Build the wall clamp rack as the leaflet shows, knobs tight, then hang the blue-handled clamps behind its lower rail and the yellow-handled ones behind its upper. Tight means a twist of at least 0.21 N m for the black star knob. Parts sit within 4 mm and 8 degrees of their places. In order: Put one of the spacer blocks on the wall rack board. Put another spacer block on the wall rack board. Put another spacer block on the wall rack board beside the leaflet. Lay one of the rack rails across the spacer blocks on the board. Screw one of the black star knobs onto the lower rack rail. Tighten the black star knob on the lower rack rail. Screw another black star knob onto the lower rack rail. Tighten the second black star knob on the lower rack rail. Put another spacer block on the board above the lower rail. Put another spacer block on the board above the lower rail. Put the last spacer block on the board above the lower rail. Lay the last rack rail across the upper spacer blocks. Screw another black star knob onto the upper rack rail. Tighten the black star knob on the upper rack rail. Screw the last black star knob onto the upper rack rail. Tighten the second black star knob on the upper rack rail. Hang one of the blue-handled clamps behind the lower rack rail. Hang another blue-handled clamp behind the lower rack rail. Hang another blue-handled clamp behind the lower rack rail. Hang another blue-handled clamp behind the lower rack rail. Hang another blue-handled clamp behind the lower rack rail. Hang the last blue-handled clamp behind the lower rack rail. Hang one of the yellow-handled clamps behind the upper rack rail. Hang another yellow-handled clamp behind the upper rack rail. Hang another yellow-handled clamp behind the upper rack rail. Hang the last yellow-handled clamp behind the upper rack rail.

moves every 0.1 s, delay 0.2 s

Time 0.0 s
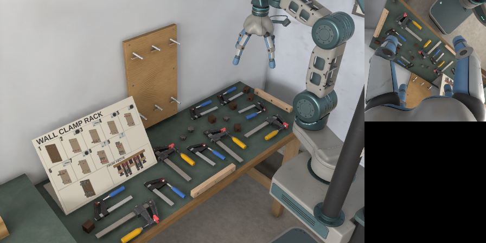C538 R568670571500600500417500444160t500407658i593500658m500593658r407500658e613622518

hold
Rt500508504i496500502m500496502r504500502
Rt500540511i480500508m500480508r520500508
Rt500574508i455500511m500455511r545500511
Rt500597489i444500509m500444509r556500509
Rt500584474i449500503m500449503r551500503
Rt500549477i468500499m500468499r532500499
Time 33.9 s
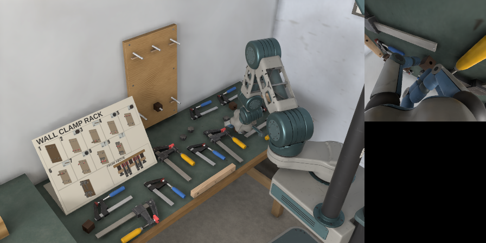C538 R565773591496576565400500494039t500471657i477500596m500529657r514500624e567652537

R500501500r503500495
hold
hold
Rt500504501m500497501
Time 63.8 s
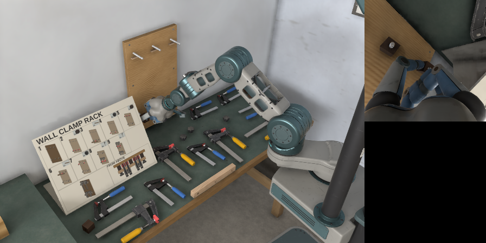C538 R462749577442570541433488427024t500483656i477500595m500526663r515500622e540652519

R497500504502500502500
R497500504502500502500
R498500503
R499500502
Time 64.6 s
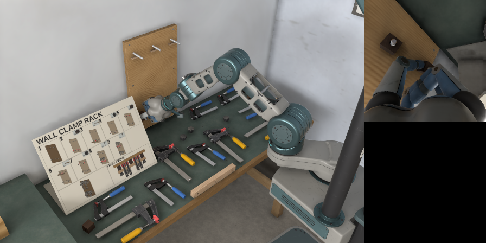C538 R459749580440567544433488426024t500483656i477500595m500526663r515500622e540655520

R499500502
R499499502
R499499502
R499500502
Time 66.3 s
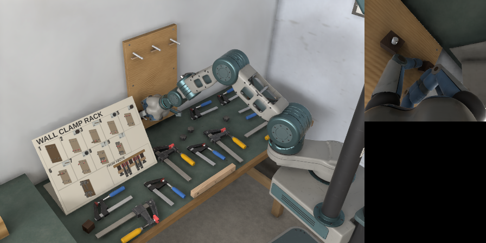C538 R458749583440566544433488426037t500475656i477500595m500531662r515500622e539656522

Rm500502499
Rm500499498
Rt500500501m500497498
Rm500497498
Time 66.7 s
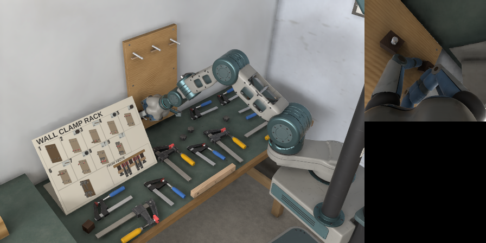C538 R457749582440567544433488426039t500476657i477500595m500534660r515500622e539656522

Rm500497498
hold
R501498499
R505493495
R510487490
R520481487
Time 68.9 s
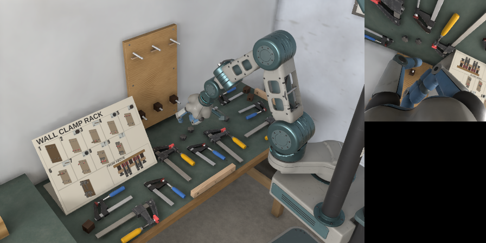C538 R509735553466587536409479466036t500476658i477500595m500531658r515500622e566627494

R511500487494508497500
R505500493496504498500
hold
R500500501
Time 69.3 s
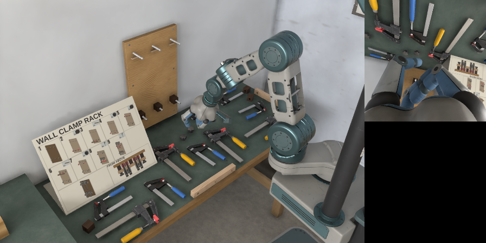C538 R514735546474591531405480478036t500476658i477500595m500531658r515500622e568625490

hold
Rt500499500i500500505r506500491
Rt500490503i505500517m500509503r497500506
Rt500468506i529500552m500529505r466500533
Rt500452504i584500568m500544503r420500540
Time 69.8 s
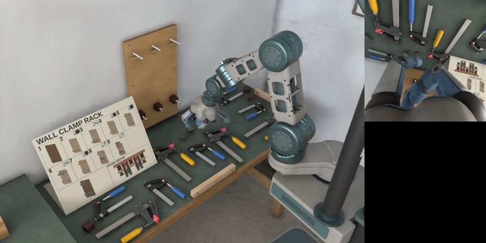C538 R514735547474592530404480478037t500475658i477500595m500531658r515500622e568625491

Rt500444497i603500559m500553497r409500527
Rt500461494i595500527m500539495r431500505
Rt500478494i558500497r455500494
Rt500493497i528500493r478500494
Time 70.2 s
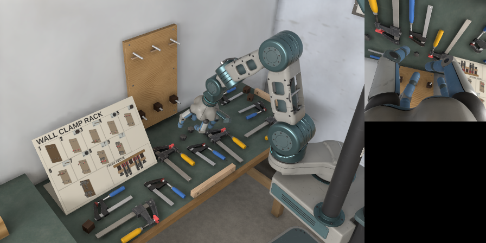C538 R514735547474592530404480478140t500419662i552500664m500579661r438500664e568625491

hold
R501501499500501500500t500506500i499500498m500495499r503500498
R506505494499502500500t500512500i490500499m500489499r511500499
R512509488498503499500t500512500i489500500m500489500
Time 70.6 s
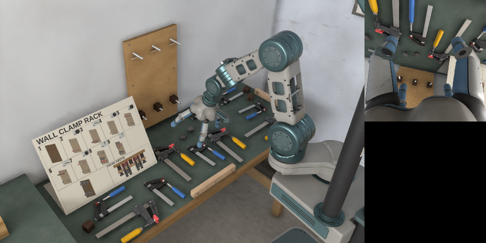C538 R514735547474592530404480479160t500407657i592500658m500593658r407500658e568625490

R518514481496504499500t500511500i489500500m500489500r511500500
R524519475495506498500t500511500i489500500m500488500r512500500
R526522473495507498500t500512500i489500500m500489500r512500500e501501490
R526522473494507498500t500511500i489500500m500489500r512500500e499503488
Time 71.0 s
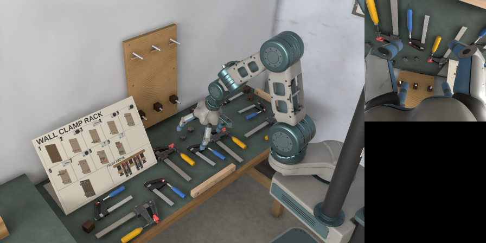C538 R520740540476593528403480484139t500422658i579500658m500580658r421500658e569625488

R526521472494506498500t500511500i489500500m500489500r512500500e499505489
R527521472495506497500t500511500i489500500m500489500r512500500e500505490
R526521473495507497500t500511500i489500500m500489500r512500500e501507491
R526520474494507498500t500512500i489500500m500489500r512500500e503508492
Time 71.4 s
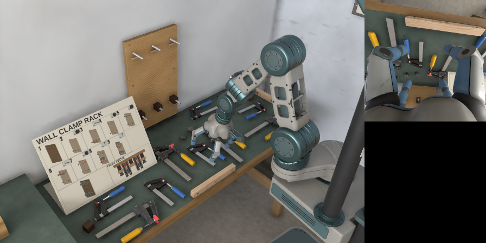C538 R531749528481596522402482496111t500436658i566500658m500566658r435500658e569627484

R521516479495505499500t500512500i489500500m500488500r512500500e504507494
R515512485497504499500t500512500i488500500m500488500r512500500e502505496
R508507492t500512500i488500500m500488500r512500500
Rt500506500i487500500m500488500r510500500
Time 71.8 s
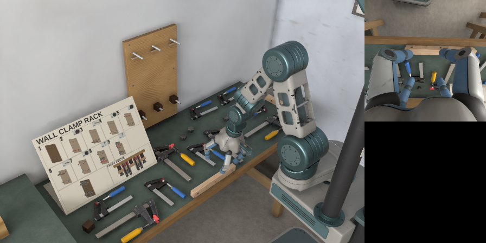C538 R541757518485597517401484505083t500451658i553500658m500553658r449500658e570630481

Rt500504500i494500500m500494500r506500500
Ri494500500m500494500r504500500
Rt500505499i495500499m500495499r505500499
R500500500t500501500i498500500m500498500r501500500
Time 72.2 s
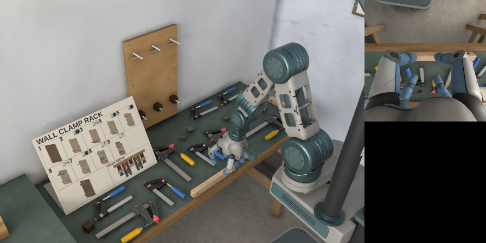C538 R542758517486598516401485507062t500460658i541500658m500541658r460500658e570630481

R500501500
R500505500
R499510501
R498516502e493512508
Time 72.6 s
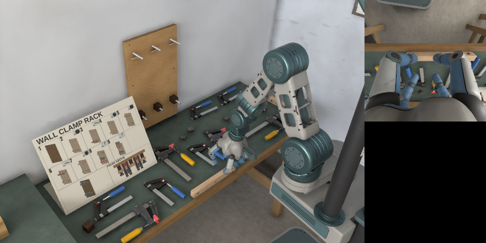C538 R542760517486598516401485507058t500462658i539500658m500539658r461500658e570630482

R498520502e492516509
R499522501e491518510
R499522502e490517512
R499519502
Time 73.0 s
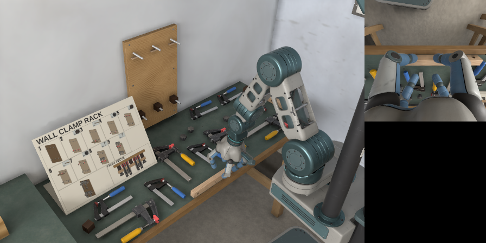C538 R541767517486598516401485507059t500461658i539500658m500539658r461500658e566636486

R499513502
R500506501
hold
hold
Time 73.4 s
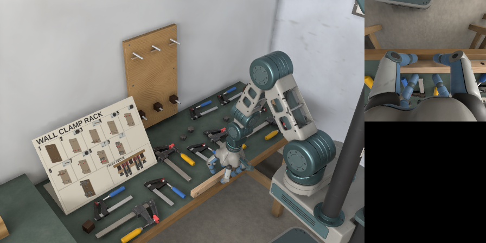C538 R541773518486598516401485507059t500461658i539500658m500539658r461500658e563641490

Rt500506500i494500500m500494500r505500500
hold
Rt500506500i494500500m500494500r505500500
Rt500506500i494500500m500494500r505500500
Rt500506500i494500500m500494500r505500500
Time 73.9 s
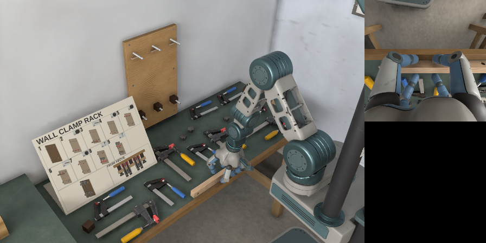C538 R541773518486598516401485507049t500467658i534500658m500534658r465500658e563641490

Rt500506500i494500500m500494500r505500500
Rt500506500i494500500m500494500r505500500
Rt500506500i494500500m500494500r505500500
Rt500501500i494500500m500499500r505500500
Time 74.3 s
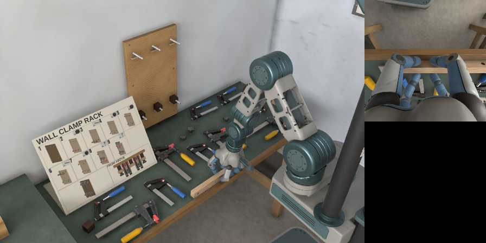C538 R541773518486598516401485507036t500473658i528500658m500528658r470500658e563641490

Rt500505498i493500497m500492497r506500498
Rt500513493i482500490m500480490r518500491
Rt500521489i471500483m500469483r529500484
Rt500521489i469500481m500467481r531500482
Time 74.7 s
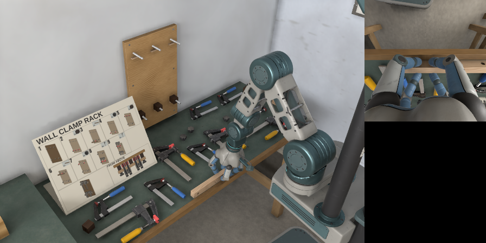C538 R541773518486598516401485507031t500476658i524500658m500526658r473500658e563641490

R500500500
hold
Rm500469482
hold
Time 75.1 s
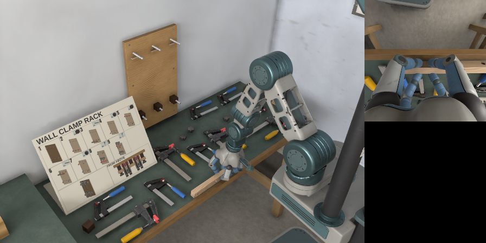C538 R541773518486598516401485507027t500478656i522500657m500524657r475500656e563641490

hold
R500497500
R500494500
R500490500
R499484501
R498473505
R495465512
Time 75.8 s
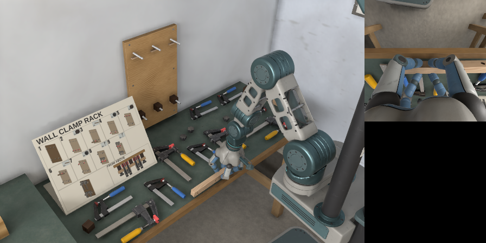C538 R541769518486598516401485507027t500478656i522500657m500524657r476500656e565638487

R492467523
R490475533
R489482539
R489486540
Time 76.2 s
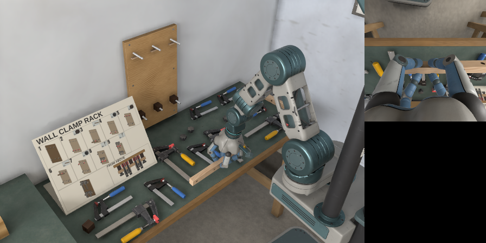C538 R538756527486598516401485507027t500478656i522500657m500524657r476500656e570632484

R487488540
R485490540
R482492540500500500500e490511522
R479494539
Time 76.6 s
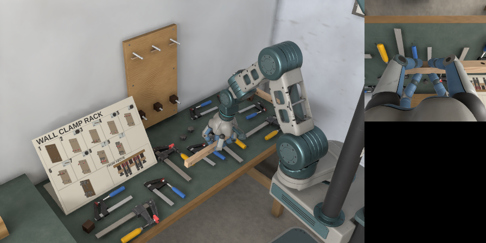C538 R533751542486598516401485507026t500478656i522500657m500524657r476500656e567633493

R476495536
R474496536
R473497535
R472497534
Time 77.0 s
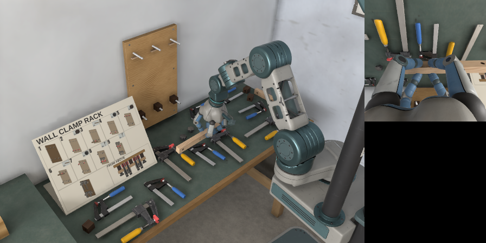C538 R524749558487598516401485507026t500478656i522500657m500524657r476500656e561639503

R470497533
R470497533
R470498532
R470499532
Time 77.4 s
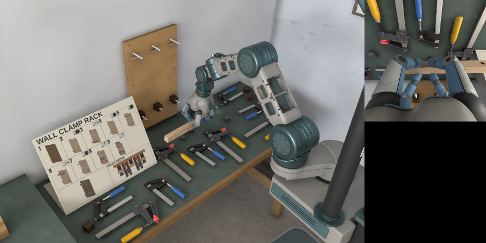C538 R510747575487598516401486507026t500478656i522500657m500524657r476500656e554646514

R470499533e485526525
R472499532
R478500526
R484500519
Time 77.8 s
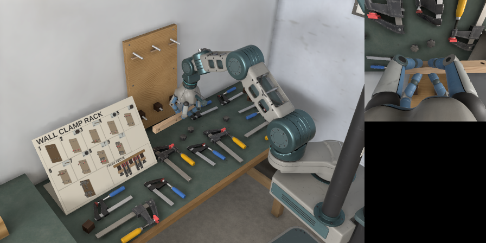C538 R499747587487598516401486507026t500478656i522500657m500524657r476500656e548656526

R491499510
R497499503
hold
hold
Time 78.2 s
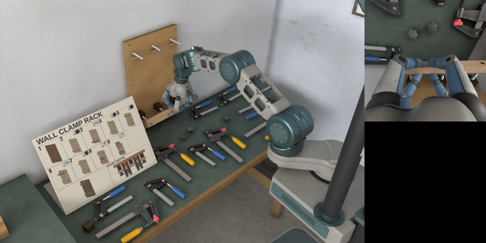C538 R493747594487598516401486507026t500478656i522500657m500524657r476500656e546661531

hold
hold
R499500500498501499500
R498501501496501498500
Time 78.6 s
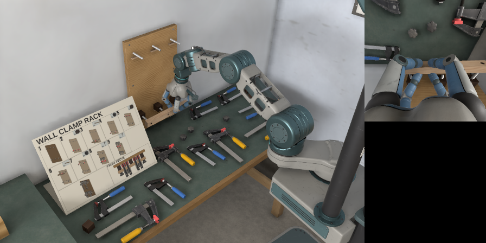C538 R493747594486598516401485507026t500478656i522500657m500523657r476500656e546661530

R498501502495501497500
R498500502495500497500
R498500502
R498500503
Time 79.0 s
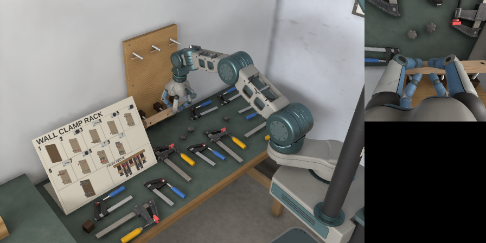C538 R492747594490599510401490509026t500478656i522500657m500523657r476500656e545665535

R498499502
R498499502500500500500
R498500503
R498500503
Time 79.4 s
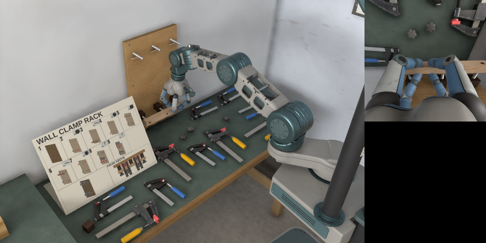C538 R491747595491599509401490509026t500478656i522500657m500523657r476500656e544666536

R498500503
R498500503
R497500504
R497500504
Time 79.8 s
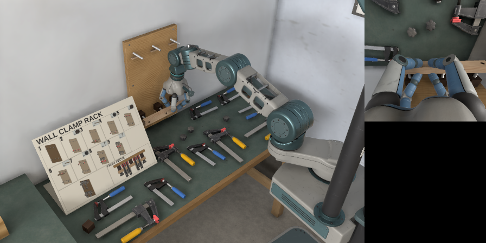C538 R490747597491599509401490509026t500479656i522500657m500523657r476500656e544668538

R497500503
R497499503
R497499504
R497500503501500501500
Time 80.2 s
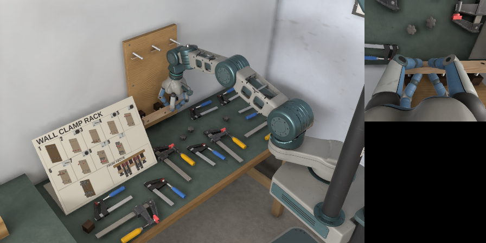C538 R489747598491599509401490509026t500479656i522500657m500523657r476500656e543670540

R497500503
R498500503501500501500
R497500504501500501500
R497500503501500501500
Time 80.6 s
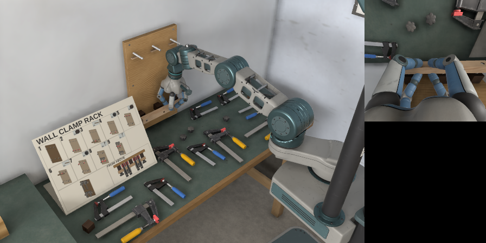C538 R488747599490599510401489509026t500479656i522500656m500523657r476500656e543672541

R497500503
R498500503
R498500503
hold
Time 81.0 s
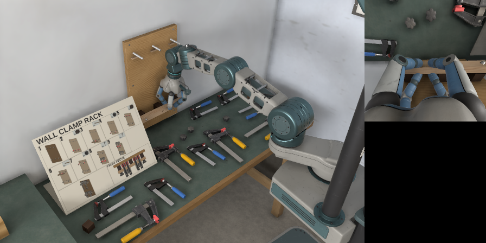C538 R487747601489599511401488508026t500479656i522500656m500523657r476500656e543673541

R498500502
hold
R500500500
hold
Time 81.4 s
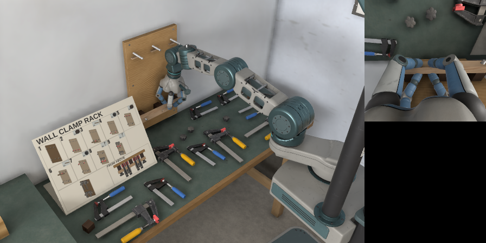C538 R487747601489599511401488508026t500479656i522500656m500523657r476500656e543674542

hold
hold
hold
hold
Rt500514493i477500488m500476487r522500488
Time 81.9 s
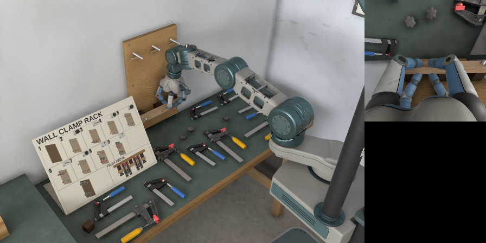C538 R487747601489599511401488508026t500479656i522500656m500523657r476500656e543673542

R500501500502500501500t500505498i492500497m500491497r508500497
R501501500504500503500t500499500i501500500m500501500r499500500
R502501499505500504500t500498500i502500500m500502500r498500500
R502501500505500505500
R501501500505500505500
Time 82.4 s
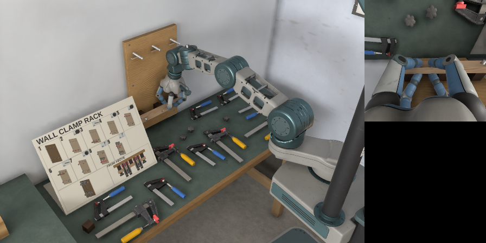C538 R487747601486598515402484508029t500477657i523500657m500525658r474500657e544669538

R500500500505500504500
R500500500504500503500
R499500501503501502500m500498499
Ri499500499r502500499
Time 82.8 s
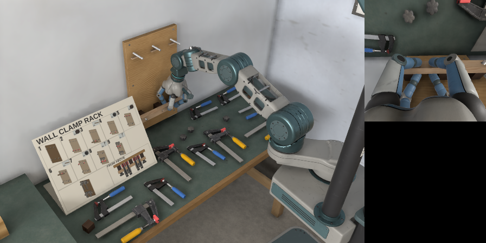C538 R487747601480595522403478506033t500475657i525500657m500527658r472500657e545664534

R498500502
R498500503t500502499i498500499
R498500503
R497500503m500497498r503500498
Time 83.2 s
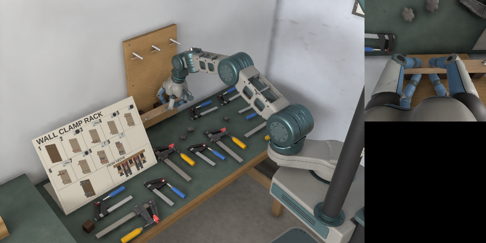C538 R487748601479595524403477507032t500475657i526500657m500527657r473500657e545664533

R497500503i497500499
R500500500500500500500
Rr503500499
Rm500497499
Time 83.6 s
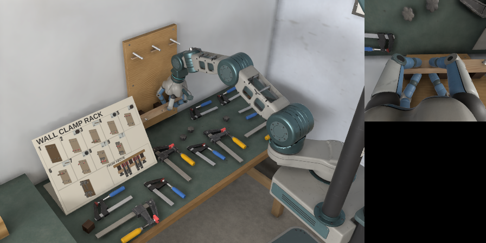C538 R487747601479595523403477507032t500475656i526500656m500526657r473500656e545664533

Ri496500499
Rt500503499
Rr504500499
R499500501501500501500t500499500i499500500m500500499r500500499
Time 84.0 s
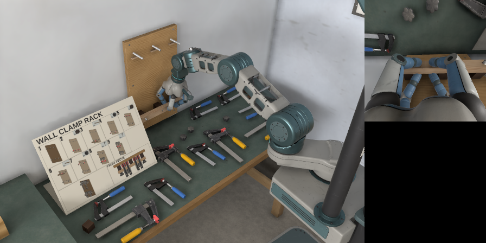C538 R487748601479595523403477507032t500475656i525500657m500526657r473500656e545664533

R500499500i500500499m500501500
R500497500
R501490499t500499500i501500500m500501500r500500499
R503482497t500499500
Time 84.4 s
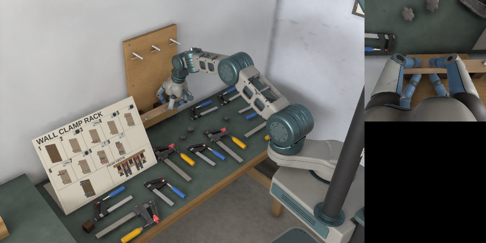C538 R487747601478595524403476506035t500474656i526500656m500528657r472500656e545664533

R510477489498499498500r499500500
R515478482496497495500t500498500i502500500m500501500r500500501
R517485482496493494500t500497501i503500501m500502501r499500502
R516494486497489495500r499500502
